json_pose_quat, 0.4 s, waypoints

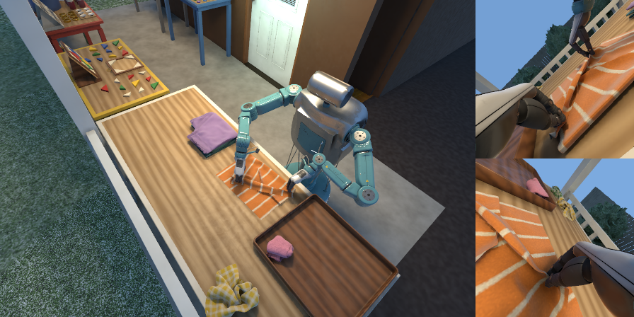R 678 -53 832, 0 0 -100, 77 63 0, 0, tips 14 41 126, 20 55 126, 5 53 127. L 501 161 833, 34 0 -94, -94 2 -34, 0, tips 14 -47 124, 24 -46 124, 3 -49 126. Base. Camera 1207 539 1970, -41 -48 -77, -79 61 4
{"right": {"position": [0.678, -0.053, 0.832], "rotation": [0.000, -0.428, -0.904, -0.002], "gripper": 0.000, "thumb": [0.014, 0.041, 0.126], "index": [0.020, 0.055, 0.126], "middle": [0.005, 0.053, 0.127]}, "left": {"position": [0.501, 0.161, 0.833], "rotation": [0.124, -0.690, 0.702, -0.123], "gripper": 0.000, "thumb": [0.014, -0.047, 0.124], "index": [0.024, -0.046, 0.124], "middle": [0.003, -0.049, 0.126]}, "base": [0.000, 0.000, 0.000]}

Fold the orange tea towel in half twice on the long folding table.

{"right": {"position": [0.668, -0.056, 0.857], "rotation": [-0.002, -0.428, -0.904, 0.002], "thumb": [0.018, 0.072, 0.113], "index": [0.020, 0.036, 0.118], "middle": [0.005, 0.040, 0.121]}, "left": {"thumb": [0.017, -0.066, 0.116], "index": [0.020, -0.037, 0.120], "middle": [0.005, -0.040, 0.121]}}
